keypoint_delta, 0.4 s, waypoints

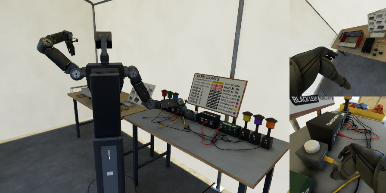R 431 707 1681, 32 87 37, 57 14 -81, 15, tips 14 20 90, 14 58 92, 6 36 60, -8 34 53, -18 33 47. L -674 135 1856, 0 100 0, 17 0 -99, 81, tips 13 10 103, 18 -89 104, 3 -90 105, -11 -90 102, -24 -88 86. Base. Camera 1570, 0 28 96, 100 0 0

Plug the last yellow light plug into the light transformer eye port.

R490468492498500505503501497t500499500i500500500m500500501r500500502l500500503 L500500500500500500500500500 B500500500
